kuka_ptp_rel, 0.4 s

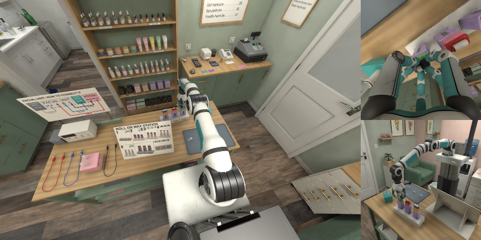R joints 4 78 37 -1 69 -9, 780 -52 177, -7 -1 -100, 99 9 -7, 18, tips 0 -18 142, 26 -7 146, 10 14 142, -10 14 142, -25 -7 146. Torso joints 924. Base. Head -14 53. Camera 17 168 1002, 58 -15 -80, -25 -97 0

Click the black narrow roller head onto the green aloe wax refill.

PTP_REL {A1 -0.02, A2 -0.02, A3 0.45, A4 0.00, A5 -0.43, A6 0.02}
GRIP(3.7)
